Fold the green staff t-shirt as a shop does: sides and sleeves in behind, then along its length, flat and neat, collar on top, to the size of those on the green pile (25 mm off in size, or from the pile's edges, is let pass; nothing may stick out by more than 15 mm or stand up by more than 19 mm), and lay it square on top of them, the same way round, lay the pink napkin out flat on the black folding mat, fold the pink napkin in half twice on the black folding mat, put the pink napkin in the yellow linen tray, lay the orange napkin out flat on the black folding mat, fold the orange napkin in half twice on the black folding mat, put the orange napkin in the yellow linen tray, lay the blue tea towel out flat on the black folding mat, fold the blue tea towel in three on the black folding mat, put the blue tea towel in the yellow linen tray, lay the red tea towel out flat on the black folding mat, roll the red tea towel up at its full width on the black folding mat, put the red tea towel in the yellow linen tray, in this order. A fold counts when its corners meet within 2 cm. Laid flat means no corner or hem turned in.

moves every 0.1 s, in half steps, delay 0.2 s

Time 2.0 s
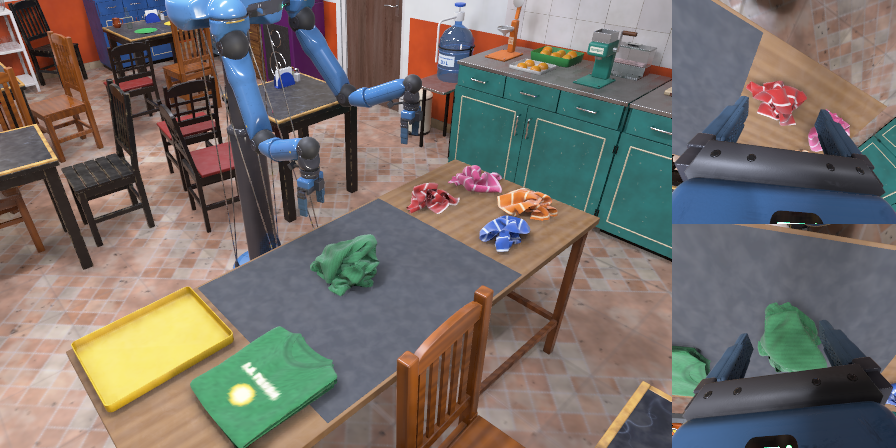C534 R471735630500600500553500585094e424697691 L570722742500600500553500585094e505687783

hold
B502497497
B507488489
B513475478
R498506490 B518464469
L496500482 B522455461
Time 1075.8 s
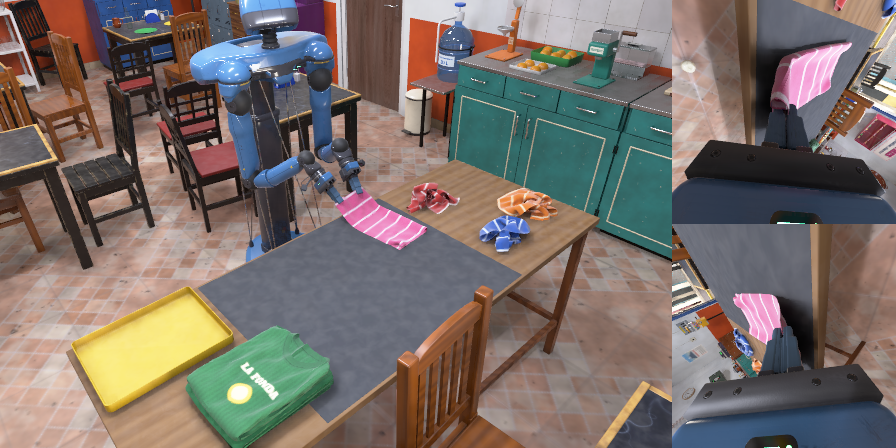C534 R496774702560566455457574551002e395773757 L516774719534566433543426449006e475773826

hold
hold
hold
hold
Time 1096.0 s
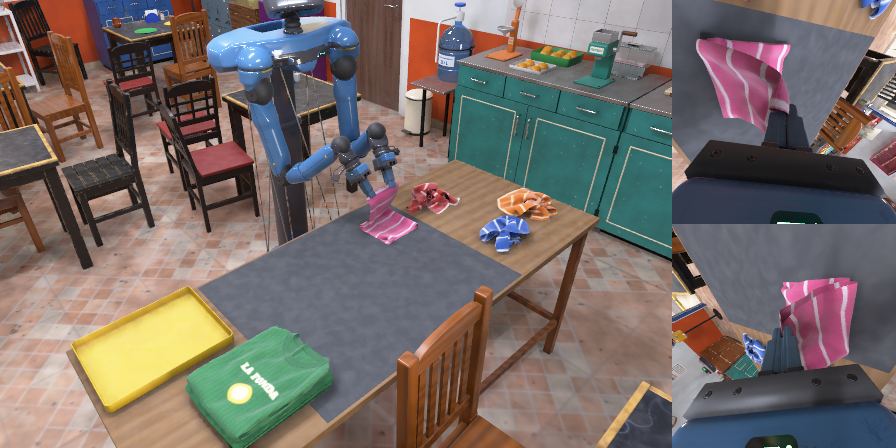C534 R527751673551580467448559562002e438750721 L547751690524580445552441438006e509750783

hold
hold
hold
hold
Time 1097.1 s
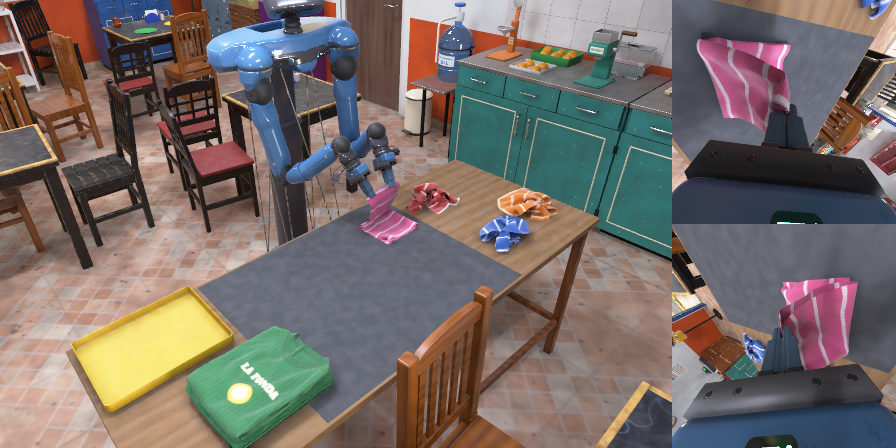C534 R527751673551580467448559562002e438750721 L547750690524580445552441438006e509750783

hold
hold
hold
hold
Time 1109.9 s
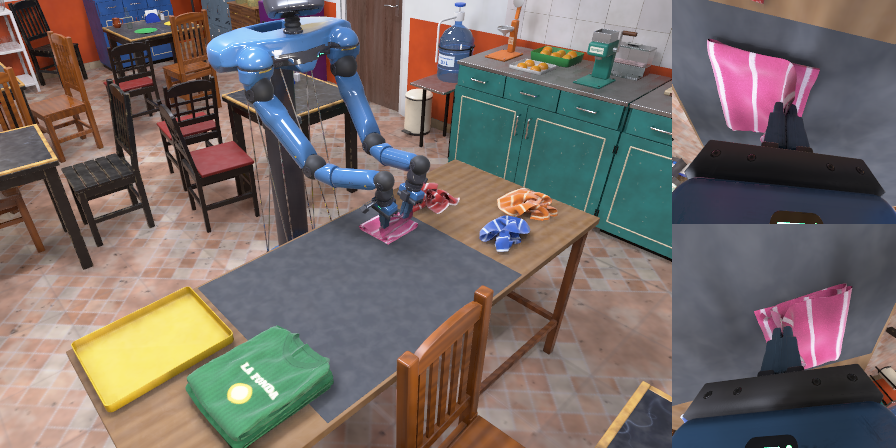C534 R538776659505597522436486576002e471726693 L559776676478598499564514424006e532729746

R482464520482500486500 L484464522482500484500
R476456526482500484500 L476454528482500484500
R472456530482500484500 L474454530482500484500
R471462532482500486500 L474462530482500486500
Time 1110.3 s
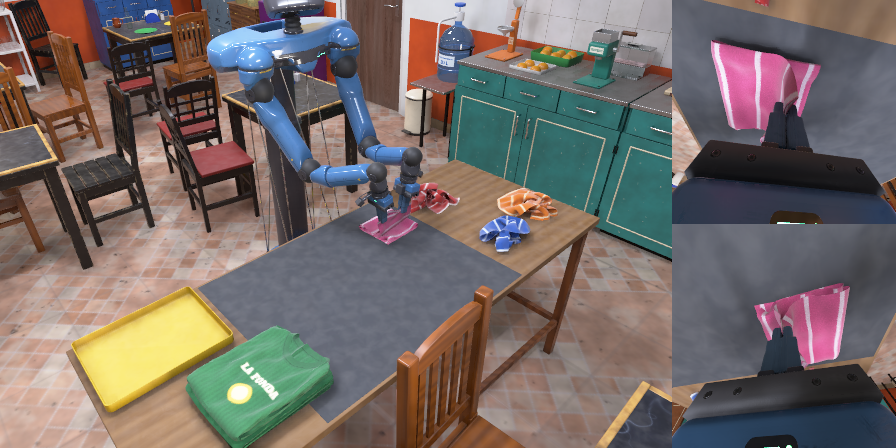C534 R536770662514598511436501577002e465733698 L556770679488599488564499424006e528735752

R474470530480500484500 L474470530480500486500
R474476530480500484500 L474478530480500484500
R471478534480500484500 L473480532480500482500
R469480536478500484500 L471482534480500482500
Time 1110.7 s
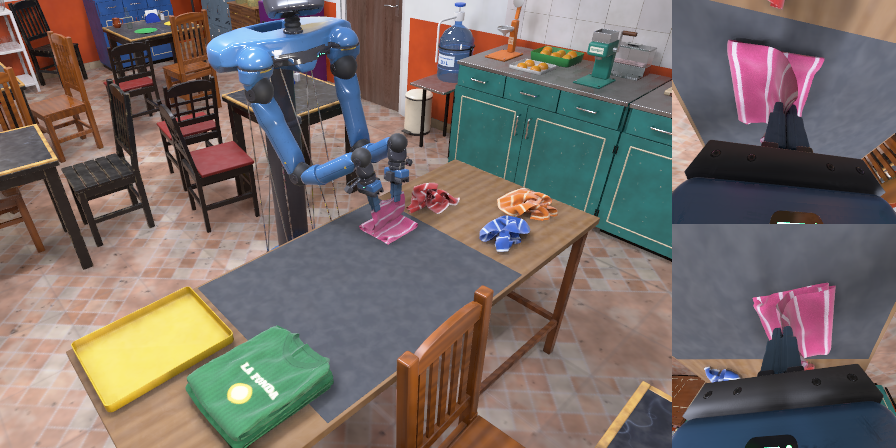C534 R530762669526596496437520575002e455741707 L550763686499596473563480425006e520743763

R467486537478500482500 L469486536480500482500
R467492539480500482500 L469492540480500484500
R463500545480500484500 L463498545478500484500
R461506549480500484500 L457504549478500482500
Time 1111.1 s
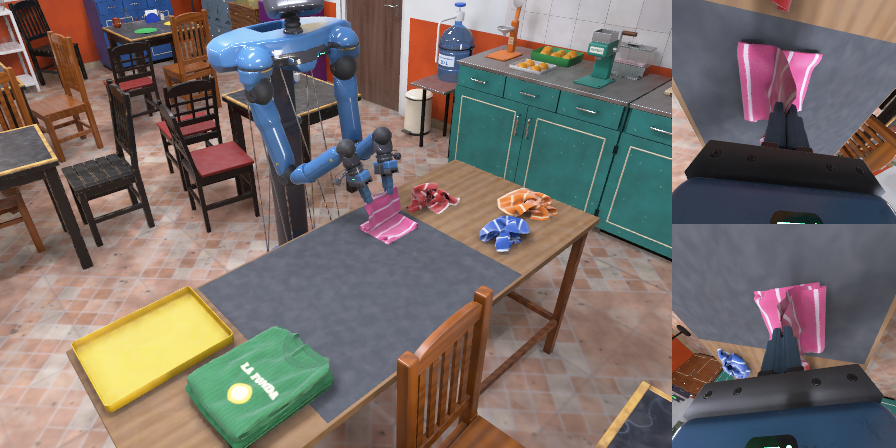C534 R523758677539590481441540570002e443748717 L544759694512590459559460430006e511749777

R463508543478500482500 L461508545480500482500
R467508533480500482500 L469508536480500484500
R482506518488498490500 L484504518488500490500
hold
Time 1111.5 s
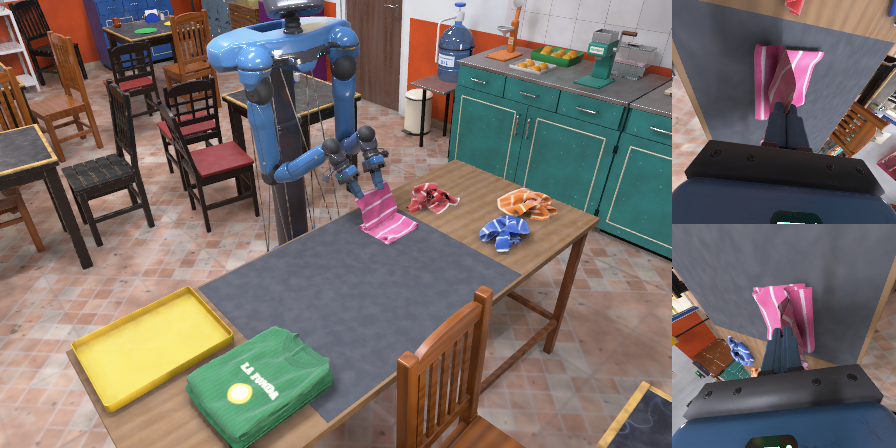C534 R515759687550580467448558563002e423752728 L535760704524580446552442437006e502752800

R502502498500500500500
hold
hold
hold
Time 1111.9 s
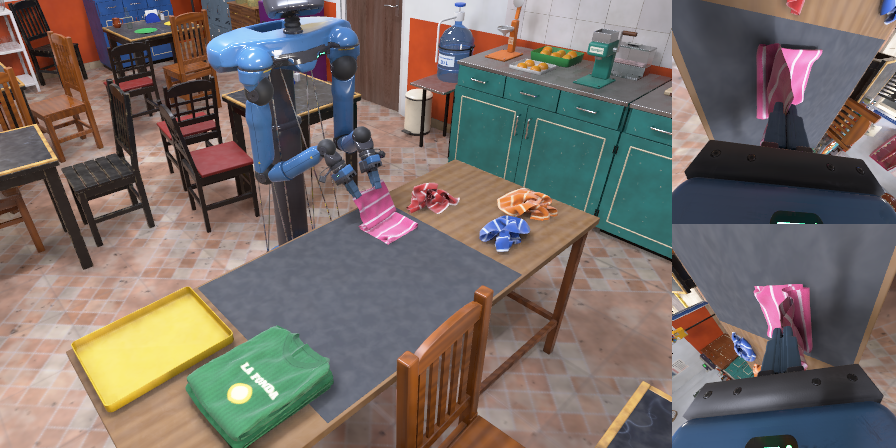C534 R514760688552578465449561560002e416752731 L534760705526578443550439439006e500751807

R498498502 L498498504
R498498502 L498500504
L500500502
hold
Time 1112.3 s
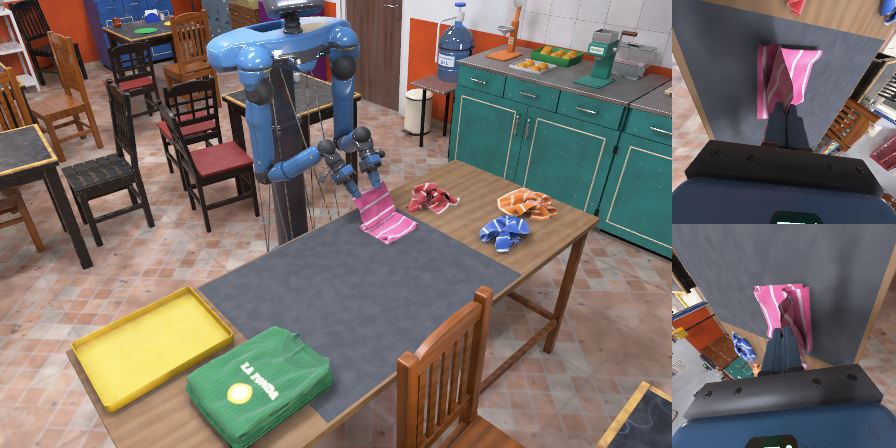C534 R514760689552578465449561560002e416752731 L534760705526578443551439439006e500751807

hold
hold
hold
hold
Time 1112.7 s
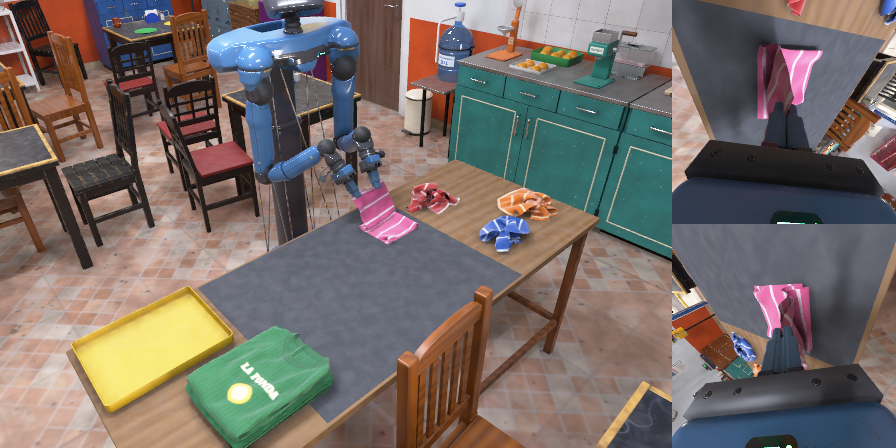C534 R514760689552578465449561560002e416752731 L534760706526578443551439439006e500751808

hold
hold
hold
hold
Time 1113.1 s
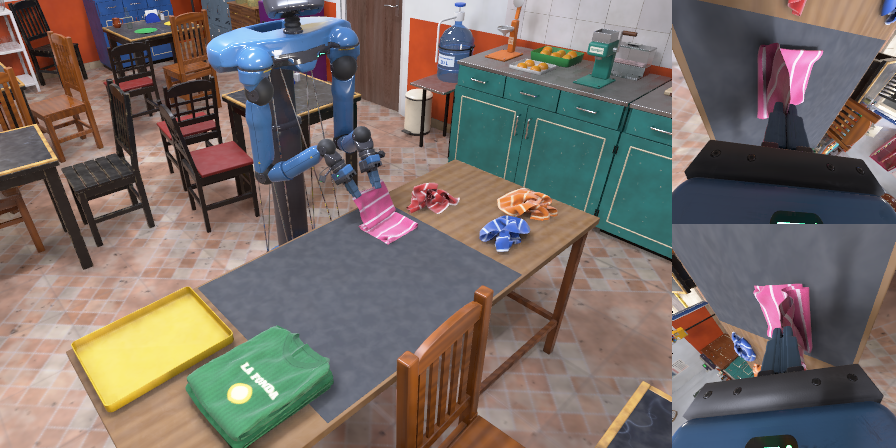C534 R514760689552578465449561560002e416752731 L534760706526578443551439439006e500751807

hold
hold
hold
hold
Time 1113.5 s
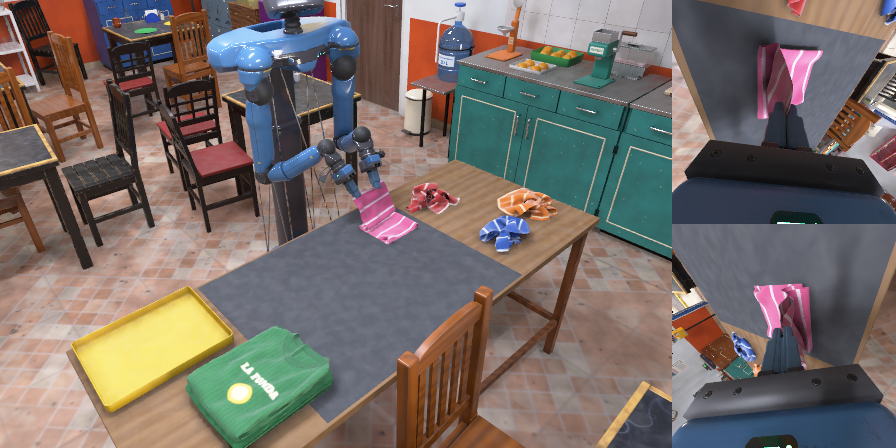C534 R514760689552578465449561560002e416752731 L534760706526578443551439439006e500751807

hold
hold
hold
hold
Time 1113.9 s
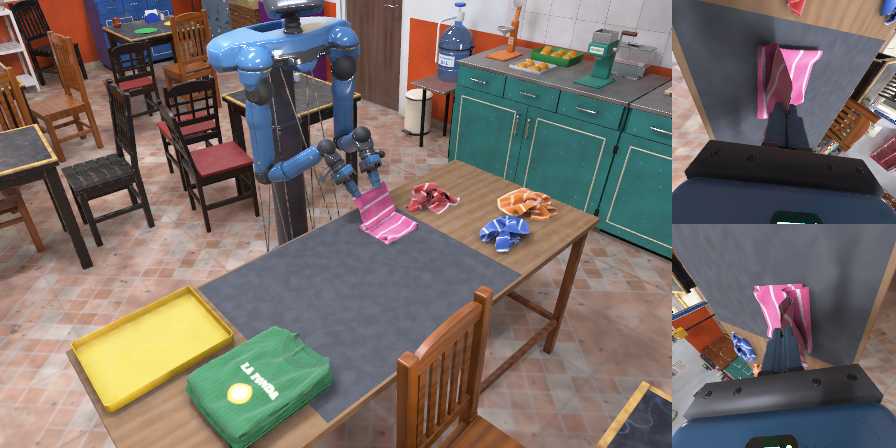C534 R514760689552578465449561560002e416752731 L534760706526578443551439439006e500751807

hold
hold
hold
hold
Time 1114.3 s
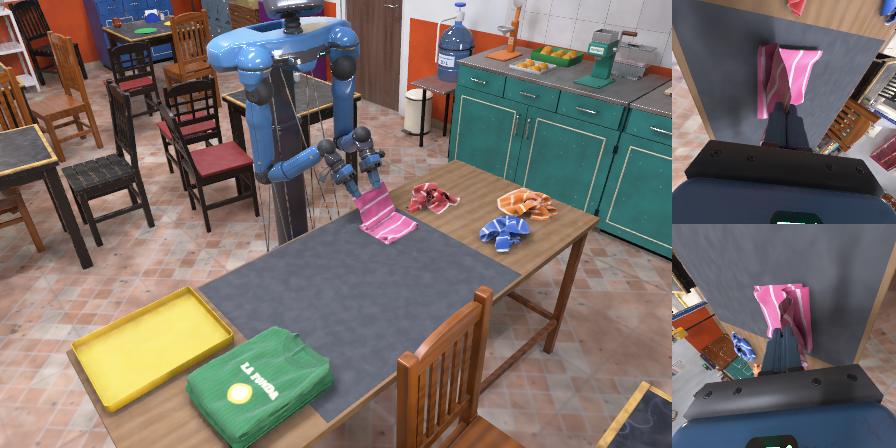C534 R514760689552578465449561560002e416752731 L534760706526578443551439439006e500751807

hold
hold
hold
hold
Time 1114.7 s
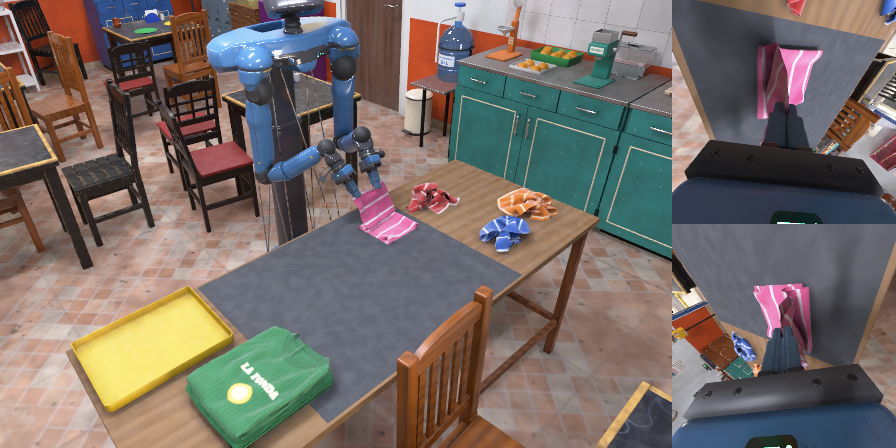C534 R514760689552578465449561560002e416752731 L534760706526578443551439439006e500751807

hold
hold
hold
hold
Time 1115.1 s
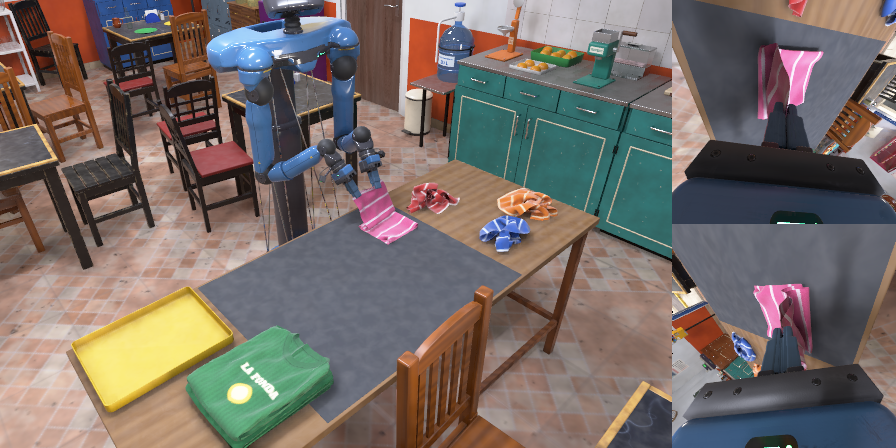C534 R514760689552578465449561560002e416752731 L534760706526578443551439439006e500751807

hold
hold
hold
hold
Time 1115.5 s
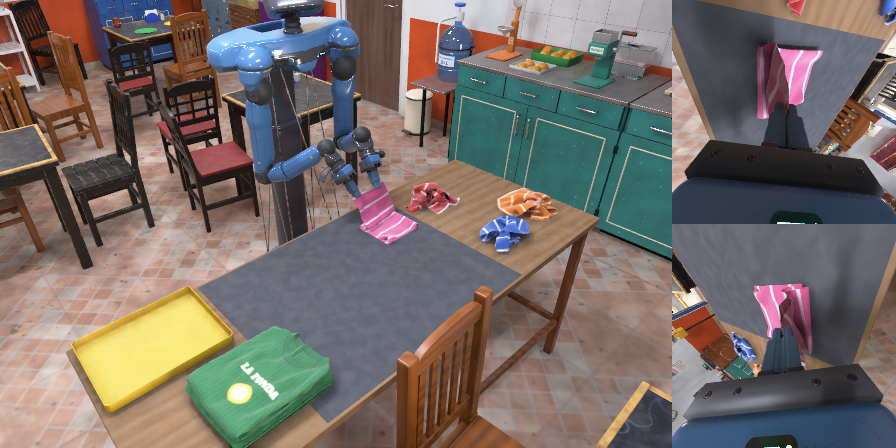C534 R514760689552578465449561560002e416752731 L534760706526578443551439439006e500751807

hold
hold
hold
hold
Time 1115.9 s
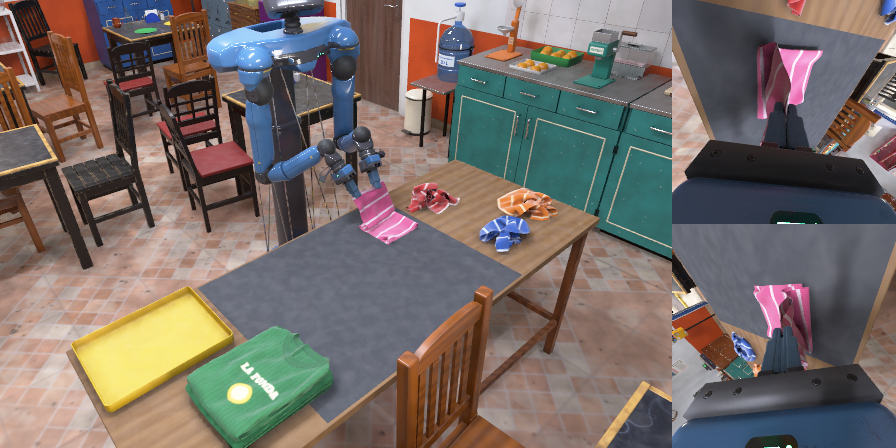C534 R514760689552578465449561560002e416752731 L534760706526578443550439439006e500751808

hold
hold
hold
hold
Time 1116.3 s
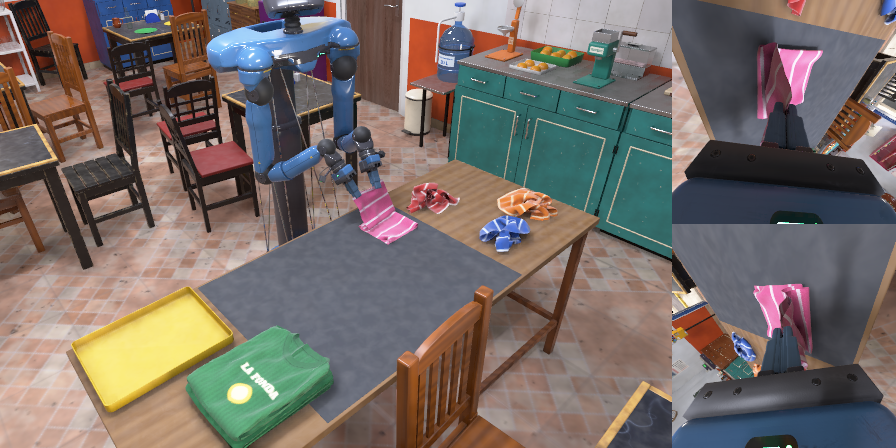C534 R514760689552578465449561560002e416752731 L534760706526578443551439439006e500751807

hold
hold
hold
hold
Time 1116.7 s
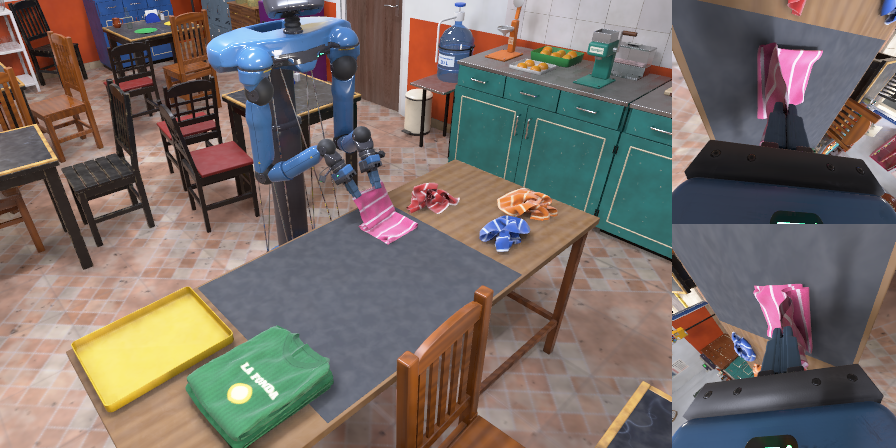C534 R514760689552578465449561560002e416752731 L534760706526578443551439439006e500751807

hold
hold
hold
hold
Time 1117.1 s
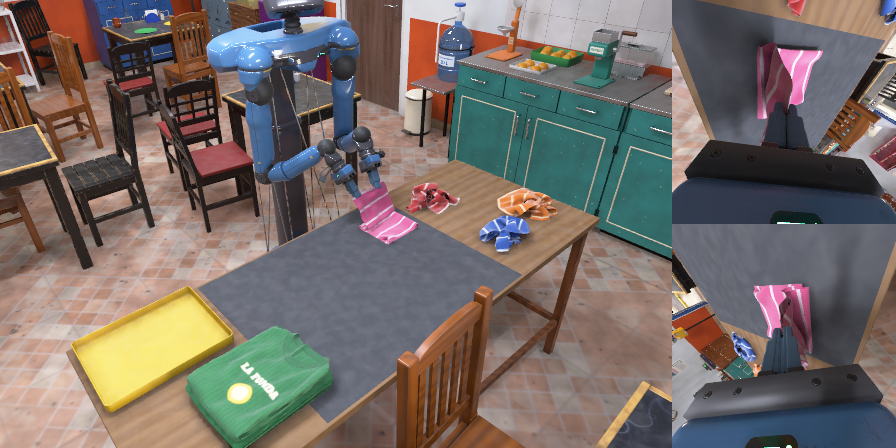C534 R514760689552578465449561560002e416752731 L534760706526578443551439439006e500751808

hold
hold
hold
L500498500498500500500
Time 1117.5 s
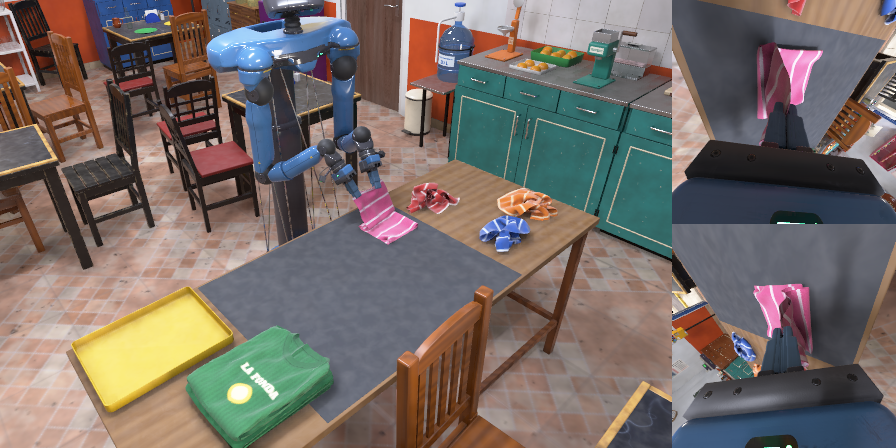C534 R514760689552578465449561560002e416752731 L534760706526578443551439439006e500751807

hold
hold
hold
hold
